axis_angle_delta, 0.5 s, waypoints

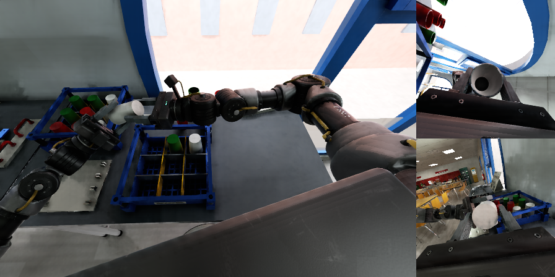R 509 89 1119, 35 93 -8, 94 -35 0, 59. L 532 126 1103, 40 -87 30, 14 38 91, 56. Base. Head -17 54. Camera 120 -21 1450, 56 -17 -81, -29 -96 0

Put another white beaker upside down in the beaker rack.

right rotation: -0.57 0.16 0.80 0.7; gripper: 3.8
left position: -0.1 0.0 0.0; rotation: 0.79 -0.50 -0.35 0.5; gripper: 4.7
base: 0.0 0.0 0.0
